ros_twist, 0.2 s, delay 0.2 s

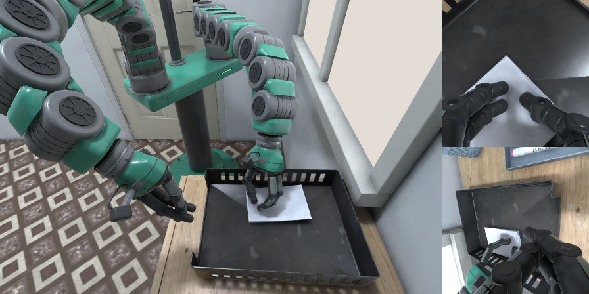R 737 -490 958, 46 42 -78, -58 -53 -62, 0, tips 0 27 140, 12 17 153, -12 17 154. L 762 -320 823, 23 -44 -87, -97 -4 -24, 12, tips 0 13 143, 12 -15 147, -12 -15 147. Camera 963 -591 1326, -57 46 -68, 68 73 -7

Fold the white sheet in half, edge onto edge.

right_twist: {linear: {x: 0.000, y: -0.001, z: 0.000}, angular: {x: 0.00, y: 0.00, z: 0.00}}
right_gripper: {position: 0.000}
right_thumb: {thumb_x: 0.000, thumb_y: 0.000, thumb_z: 0.000}
right_index: {index_x: 0.000, index_y: 0.000, index_z: 0.000}
right_middle: {middle_x: 0.000, middle_y: 0.000, middle_z: 0.000}
left_twist: {linear: {x: 0.000, y: -0.008, z: 0.000}, angular: {x: -0.05, y: -0.03, z: 0.06}}
left_gripper: {position: 0.017}
left_thumb: {thumb_x: 0.000, thumb_y: 0.008, thumb_z: 0.003}
left_index: {index_x: 0.000, index_y: 0.000, index_z: 0.000}
left_middle: {middle_x: 0.000, middle_y: 0.000, middle_z: 0.000}
